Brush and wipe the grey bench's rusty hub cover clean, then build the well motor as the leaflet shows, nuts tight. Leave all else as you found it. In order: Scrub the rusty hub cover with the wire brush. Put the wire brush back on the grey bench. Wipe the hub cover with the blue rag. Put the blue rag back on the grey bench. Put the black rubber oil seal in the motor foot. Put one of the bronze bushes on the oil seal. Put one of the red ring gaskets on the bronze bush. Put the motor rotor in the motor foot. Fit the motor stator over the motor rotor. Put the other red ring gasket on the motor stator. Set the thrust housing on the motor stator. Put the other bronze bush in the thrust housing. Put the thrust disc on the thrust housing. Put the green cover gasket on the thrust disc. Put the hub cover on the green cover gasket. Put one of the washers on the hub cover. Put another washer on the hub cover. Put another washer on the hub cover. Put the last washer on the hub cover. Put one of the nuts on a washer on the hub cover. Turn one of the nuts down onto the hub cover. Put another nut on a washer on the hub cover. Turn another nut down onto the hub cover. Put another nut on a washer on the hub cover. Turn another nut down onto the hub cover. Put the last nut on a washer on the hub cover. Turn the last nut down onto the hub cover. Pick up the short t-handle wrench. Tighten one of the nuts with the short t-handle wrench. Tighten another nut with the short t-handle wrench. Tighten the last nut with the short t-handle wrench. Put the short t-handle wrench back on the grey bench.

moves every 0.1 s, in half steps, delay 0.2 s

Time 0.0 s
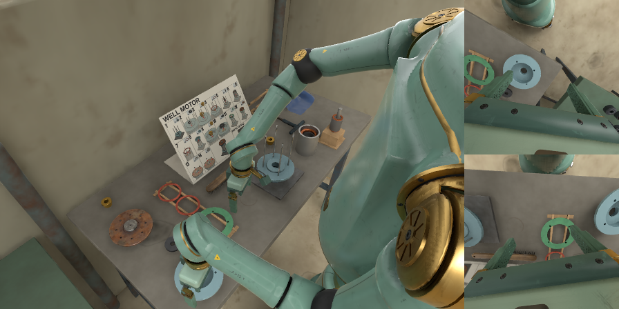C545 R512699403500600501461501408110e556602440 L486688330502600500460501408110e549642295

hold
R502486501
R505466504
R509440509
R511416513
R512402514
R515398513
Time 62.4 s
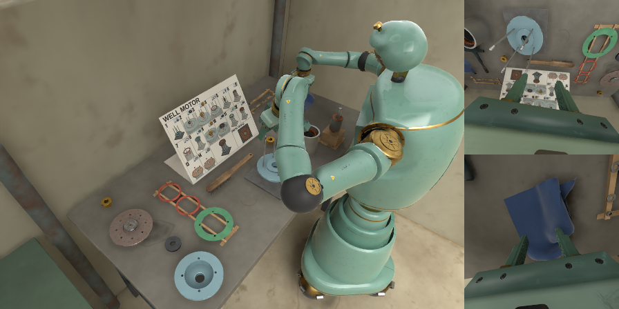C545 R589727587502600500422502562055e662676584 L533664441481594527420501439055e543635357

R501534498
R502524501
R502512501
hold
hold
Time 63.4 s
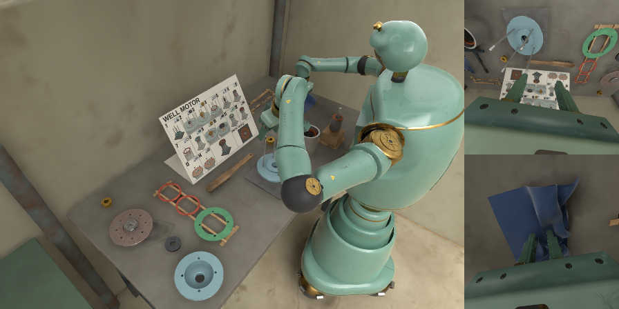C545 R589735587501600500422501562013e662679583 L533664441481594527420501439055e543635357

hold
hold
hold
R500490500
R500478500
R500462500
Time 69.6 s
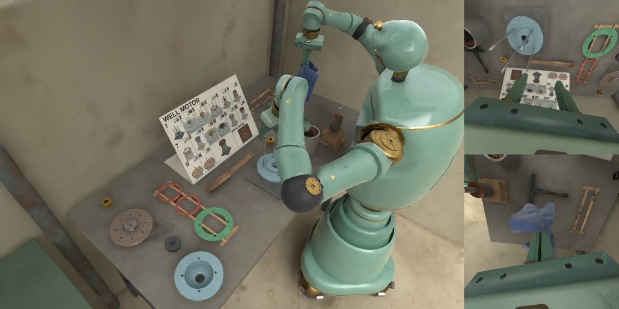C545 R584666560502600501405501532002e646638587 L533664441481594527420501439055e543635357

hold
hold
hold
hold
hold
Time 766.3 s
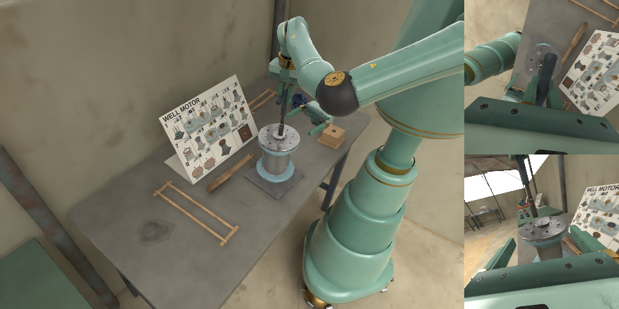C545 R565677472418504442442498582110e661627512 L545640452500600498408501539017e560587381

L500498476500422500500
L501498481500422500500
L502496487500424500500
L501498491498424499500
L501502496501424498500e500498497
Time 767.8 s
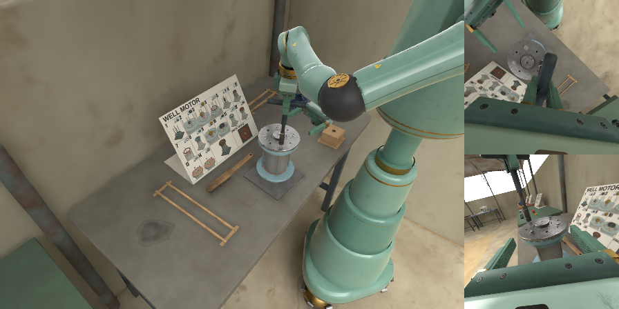C545 R565677472418504442442498582110e661627512 L546644446502600500478501402017e559584375

L502498501500500500500
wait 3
L500500500
L500502500
L500504500
L500504500
L502504501
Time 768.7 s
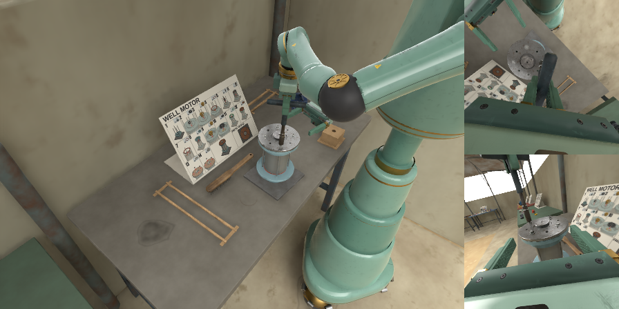C545 R565677472418504442442498582110e661627512 L546644446502600500479501402017e559584375

L502504501
L503504500500504500500
L501502498500510500500
L501502498500514500500
L500502500500514500500
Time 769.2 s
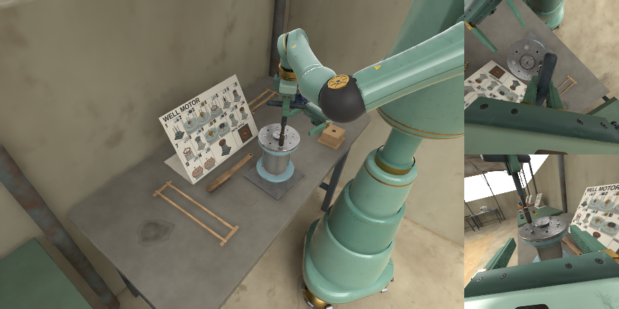C545 R565677472418504442442498582110e661627512 L546645446502600500477501403017e559585376

L500498500500514500500
L500496500500514500500
L500496500500516500500
L500498500500516500500
L500498500500514500500
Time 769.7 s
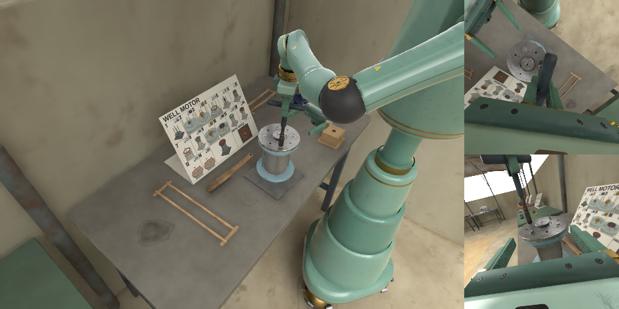C545 R565677472418504442442498582110e661627512 L546646446502600500464501407017e559585376

L500498500500514500500
L502498501500514500500
L502498501499514502500
L501498498499514502500
L501498498500514500500
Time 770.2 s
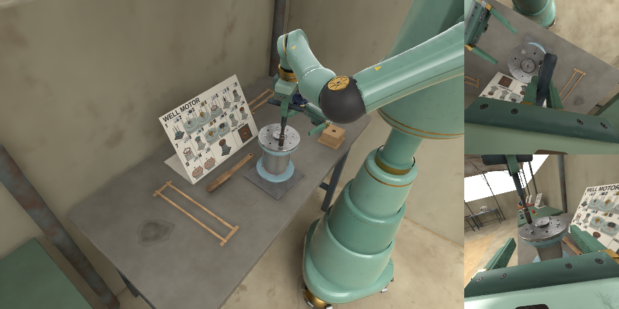C545 R565677472418504442442498582110e661627512 L546646446502600500452501412017e560585376

hold
L500498500500506500500
hold
hold
hold
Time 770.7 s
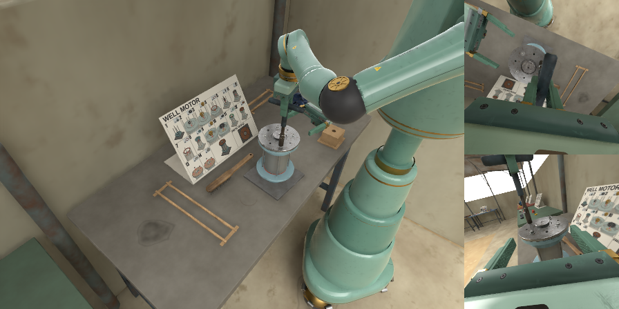C545 R565677472418504442442498582110e661627512 L546646446502600500446501416017e560586376

hold
L500498500500508500500
L500500500500516500500
L500500500499522502500
L500502500500528503500
L500502500500534500500
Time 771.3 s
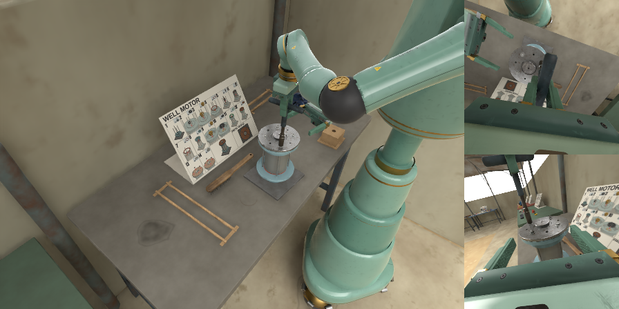C545 R565677472418504442442498582110e661627512 L546646446502600499439501421017e560586376

L500502500500536500500
L501502498500534500500e506512499
L501502498500532500500e507512498
L501502498500526500500e504506498
L500502500500522500500
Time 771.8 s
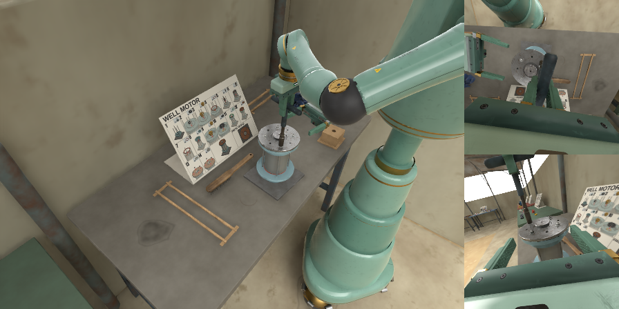C545 R565677472418504442442498582110e661627512 L546646446502600499420501440017e560587376

hold
hold
hold
L501502498499510502500
L501502498499516502500
L501502498500524500500
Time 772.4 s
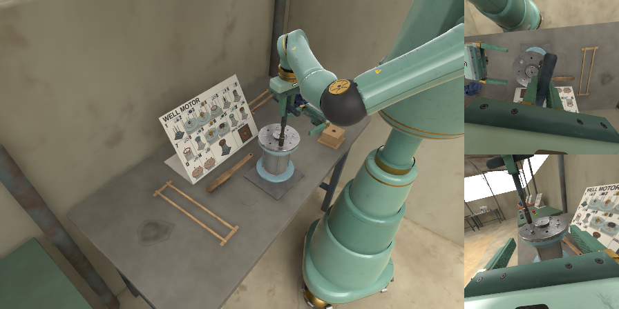C545 R565677472418504442442498582110e661627512 L546646446502600499415501447017e560587376

L500502500500530500500
L500502500500536500500
L500502500500536500500
L500502500500536500500
L500502500500534500500
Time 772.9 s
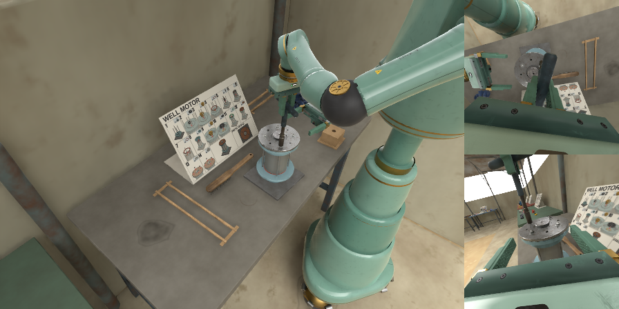C545 R565677472418504442442498582110e661627512 L546646446502600499406501466018e561587376

L501502498500530500500
L501502498500524500500
hold
hold
hold
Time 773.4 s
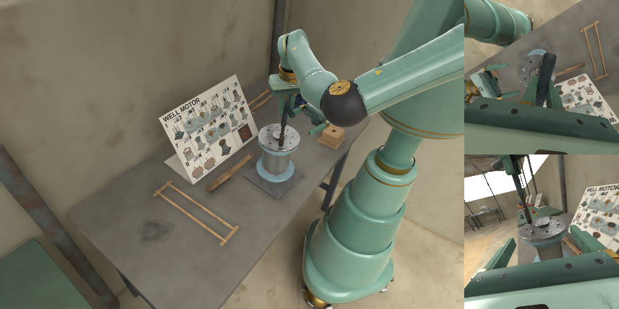C545 R565677472418504442442498582110e661627512 L546646446501600499401501486018e561588376

L500502500499512502500
L500502500499520502500
L500502500500528500500
L500502500500532500500
L500502500500536500500
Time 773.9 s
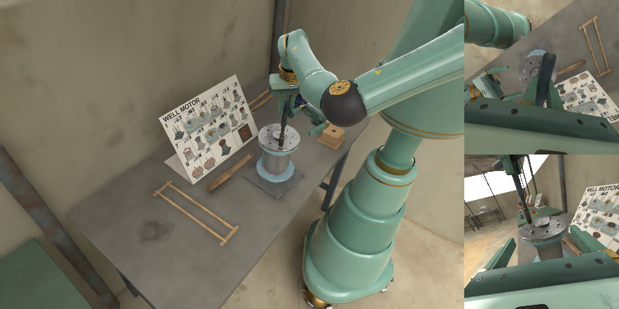C545 R565677472418504442442498582110e661627512 L546646446501600498400501495018e561588376

L500502500500538500500
L501502498500538500500
L501502498500536500500
L501502498500532500500
L500502500500526500500
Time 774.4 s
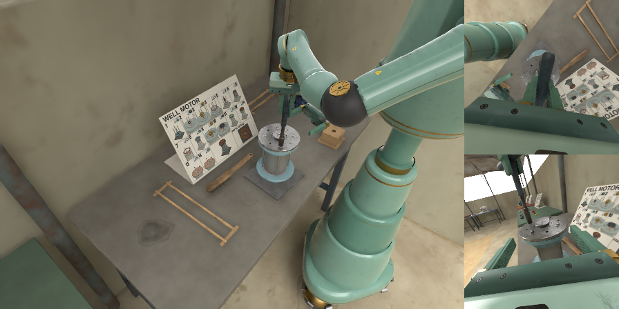C545 R565677472418504442442498582110e661627512 L545646446501600498402501521019e561588376

hold
hold
hold
L501502498500514500500
L501502498500520500500
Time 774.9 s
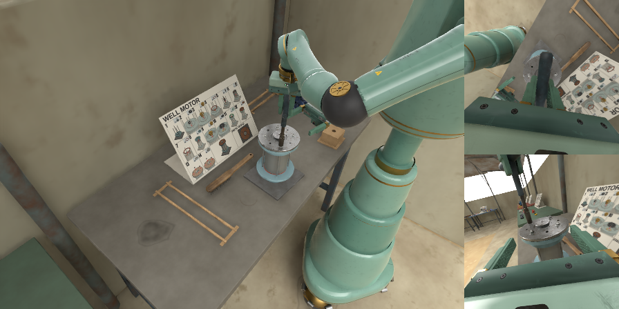C545 R565677472418504442442498582110e661627512 L545646446501600498404501528019e561588376

L501502498500528500500
L500502500500534500500
L500502500500540500500
L500502500500540500500
L500502500500540500500
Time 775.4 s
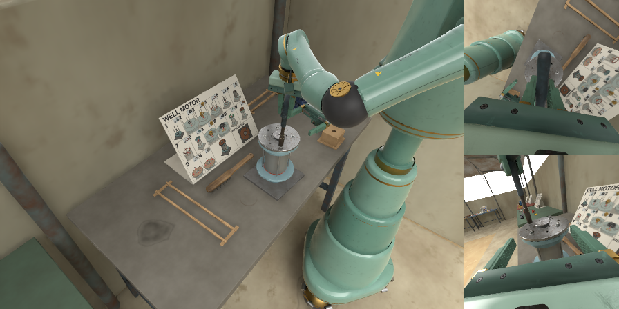C545 R565677472418504442442498582110e661627512 L545646446500600498411501546021e561588376

L501502498500538500500
L501502498500534500500
L501502498500526500500
L500502500498518499500
hold
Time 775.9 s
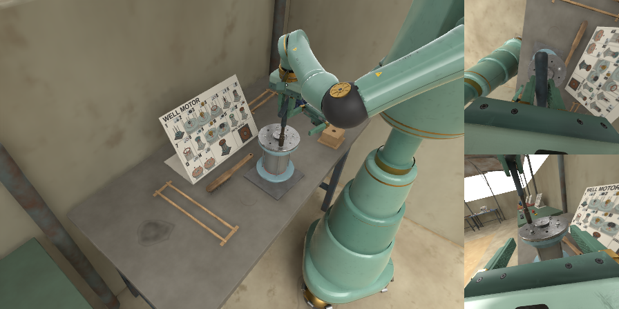C545 R565677472418504442442498582110e661627512 L545646446499600498424500565022e561589375

hold
hold
L501502498500516500500
L503502500500524500500
L502502501500532500500
L502502501500540500500
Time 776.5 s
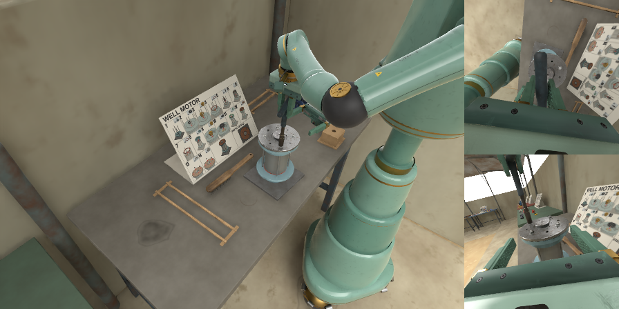C545 R565677472418504442442498582110e661627512 L545646446500600498427501568023e561589376

L502502501500544500500e506510502
L502502501500542500500
L502502501500538500500
L503502500500530500500
L503502500500522500500
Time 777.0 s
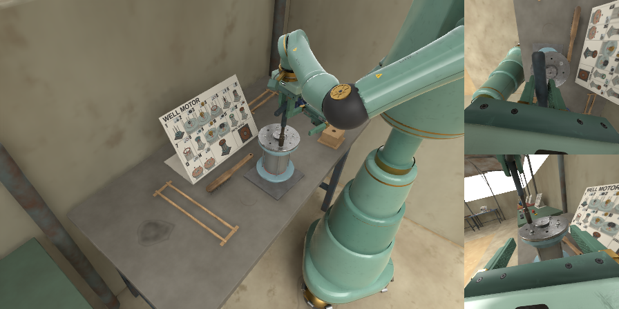C545 R565677472418504442442498582110e661627512 L545646446499600498447501585024e562590376

hold
hold
L500502500500518500500
L500502500498528499500
L500502500498538499500
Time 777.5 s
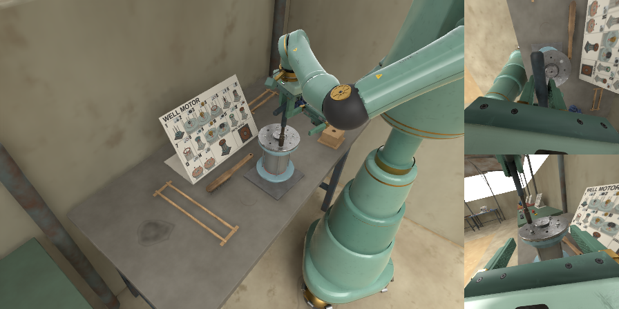C545 R565677472418504442442498582110e661627512 L545646446499600498453501588025e562590376

L500502500500544500500
L501502498500540500500
L501502498500534500500
hold
hold
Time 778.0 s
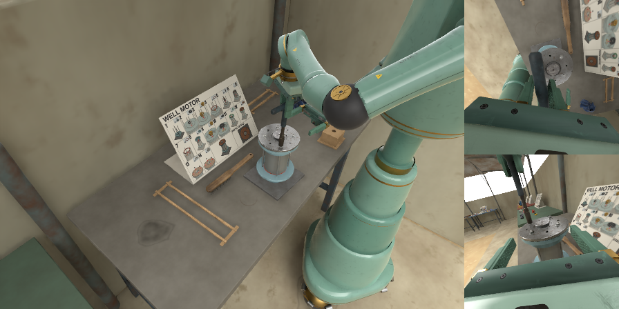C545 R565677472418504442442498582110e661627512 L545646446499600499474501597026e562590376

hold
L502502501500518500500
L502502501500526500500
L502502501500534500500
L503502500500538500500
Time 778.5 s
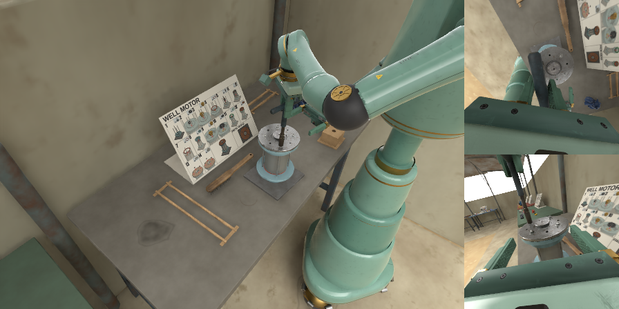C545 R565677472418504442442498582110e661627512 L545646446498600499481501598027e562590376

L503502500500536500500
L503502500498530499500
hold
L500502500500516500500
hold
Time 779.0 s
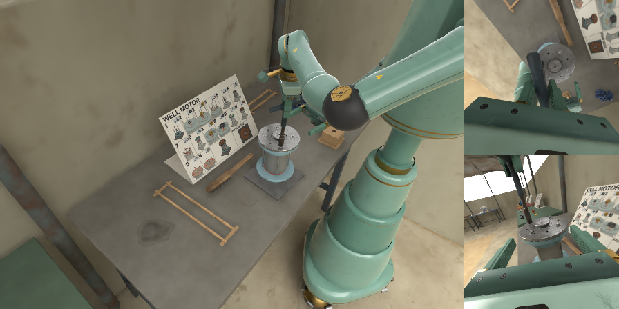C545 R565677472418504442442498582110e661627512 L546646446499600499499501600028e562590376

hold
L502500501500518500500
L502500501500522500500
L502500501500528500500
L500500500500532500500
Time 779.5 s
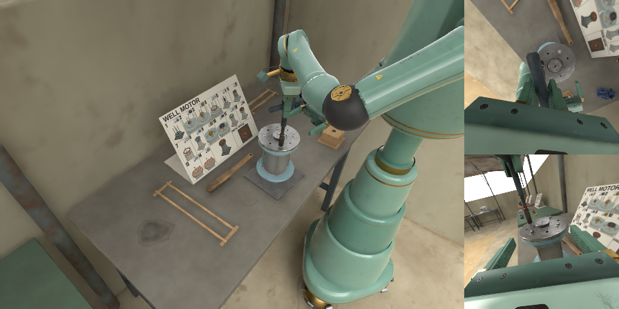C545 R565677472418504442442498582110e661627512 L545646446498600499501501600028e562590376

L500500500500530500500
L500500500500526500500
hold
L502500501500516500500
hold
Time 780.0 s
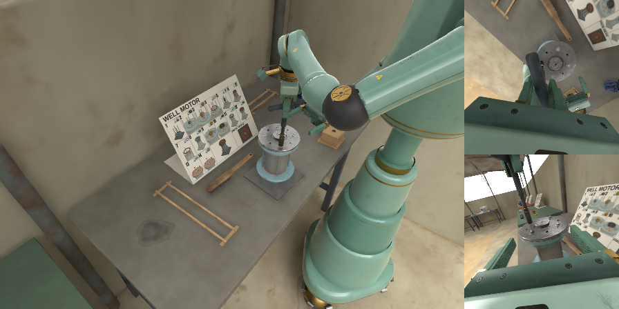C545 R565677472418504442442498582110e661627512 L545646447498600499515501599029e562590376

hold
L502502501500522500500
L502502501500528500500
L502502501500532500500
L500502500500532500500
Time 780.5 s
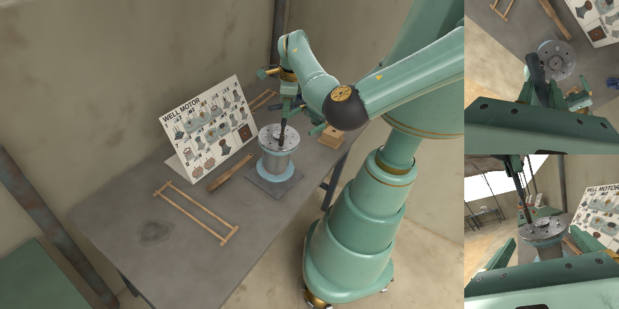C545 R565677472418504442442498582110e661627512 L545646447498600499520501598029e562590376

hold
L500502500500518500500
hold
hold
hold
L503500500498522499500
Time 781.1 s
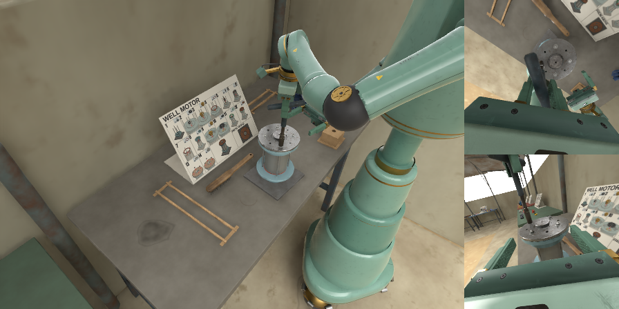C545 R565677472418504442442498582110e661627512 L545646447498600500529501596030e562590376

L503500500498528499500
L500500500500532500500
L500502500500532500500
L500502500500526500500
hold
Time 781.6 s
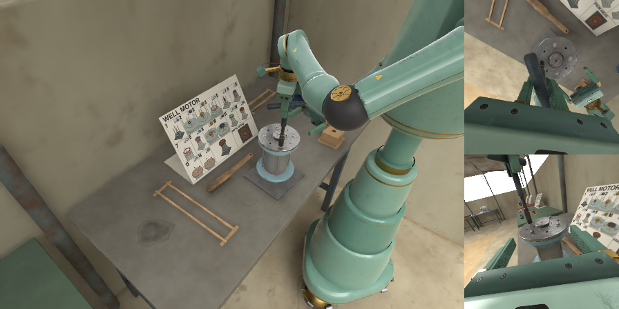C545 R565677472418504442442498582110e661627512 L546646447498600500540501592030e562590376

hold
L502500501500506500500
L502500501500498500500
L502500501500486500500
L500500500500478500500e503506500
L500502500500474500500
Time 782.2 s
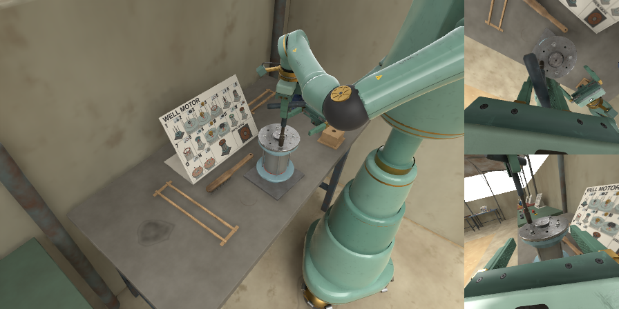C545 R565677472418504442442498582110e661627512 L545646447498600500538501593030e562590376

L502502501500474500500
L503500500500472500500
L501500498500472500500
L500500500500474500500
L500500500500474500500
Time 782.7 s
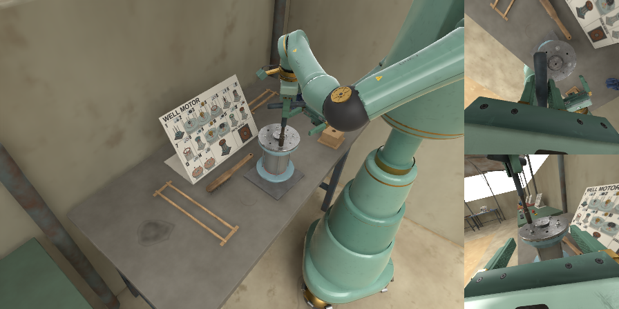C545 R565677472418504442442498582110e661627512 L546646447499600499510501599022e562591376

L502500501500478500500
L500500500500482500500
L500500500500490500500
hold
hold
